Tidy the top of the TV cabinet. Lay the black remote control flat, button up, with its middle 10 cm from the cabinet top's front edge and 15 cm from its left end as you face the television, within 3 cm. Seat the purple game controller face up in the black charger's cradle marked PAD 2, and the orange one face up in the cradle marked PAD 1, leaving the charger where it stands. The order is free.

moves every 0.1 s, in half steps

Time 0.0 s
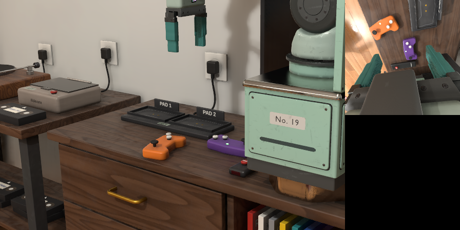C516 R510559606500600500567500574094e552443565

hold
R506512494
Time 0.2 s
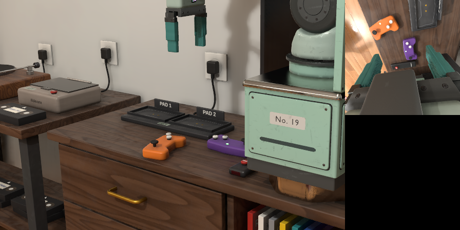C516 R510559606500600500567500574094e552443565

R515528487
R528552481
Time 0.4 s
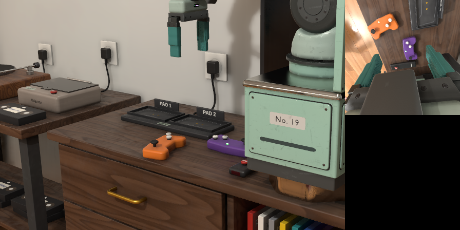C516 R512563604500600500567500574094e552443566

R541572479
R550586474
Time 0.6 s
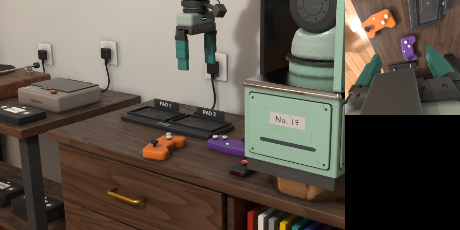C516 R517572601500600500567500574094e550445568

R554594466
R560600463
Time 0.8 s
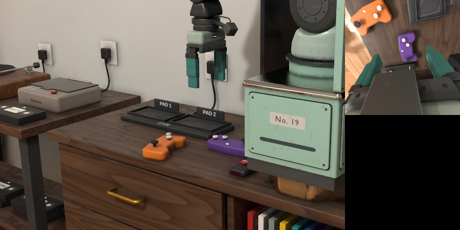C516 R525585597500600500567500574094e545450575

R555600468
R552594470
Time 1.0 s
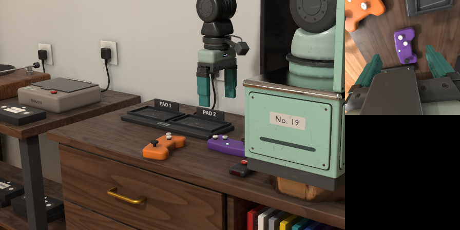C516 R529594594500600500567500574094e542453579

R545580474
R538560478
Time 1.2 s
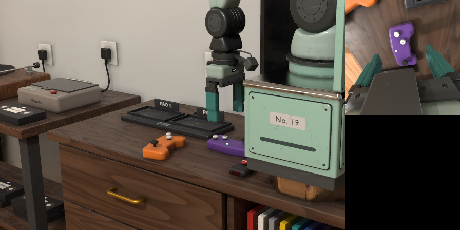C516 R534601592500600500567500574094e538460586

R531544482
R517526490
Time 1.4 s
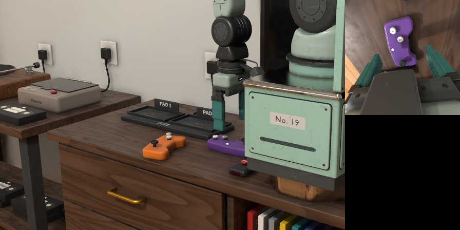C516 R537605590500600500567500574094e536464590

hold
R502502499
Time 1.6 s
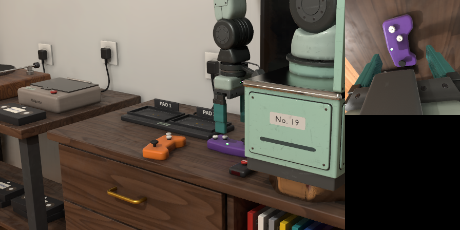C516 R537606590500600500567500574094e536466591

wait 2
R500510500
R499526498
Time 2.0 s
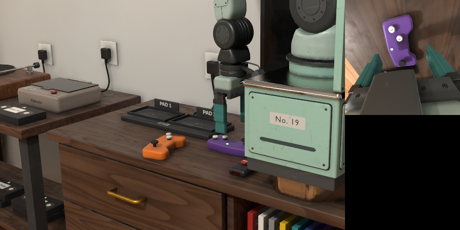C516 R537607590500600500567500574094e535467592

R498536497500502500500
R498538497
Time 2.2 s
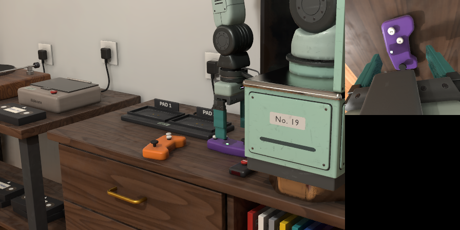C516 R537612589500600500568500574094e532473595

R498532497
R498524497
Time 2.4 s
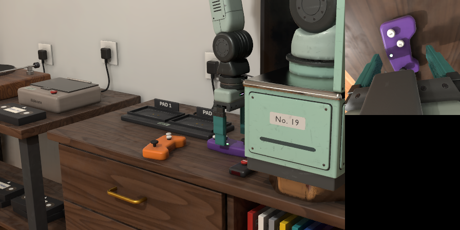C516 R537615589500600500568500573094e531475596

R498520497
R499520498
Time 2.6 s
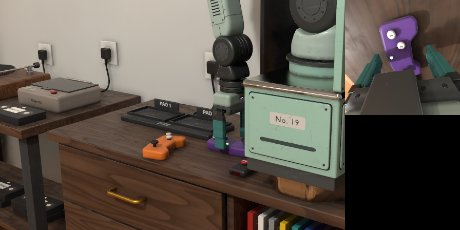C516 R537617589500600500568500573094e529477597

R500516500
hold
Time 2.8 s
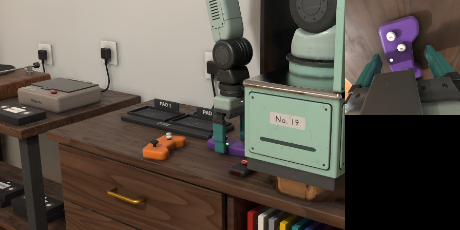C516 R537619589500600500568500573094e528479598

hold
R500500500500500500460
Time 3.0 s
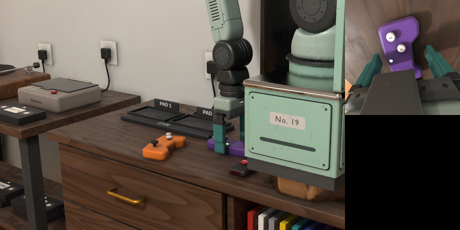C516 R537619589500600500568500573094e528479598

R500500500500500500460
R500500500500500500460
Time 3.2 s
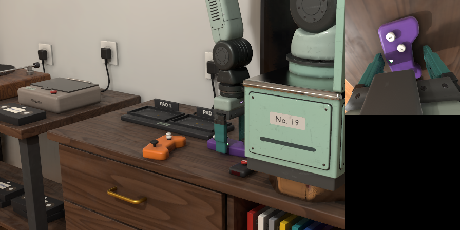C516 R537619589500600500568500573077e528479598

R500500500500500500460
R500500500500500500460
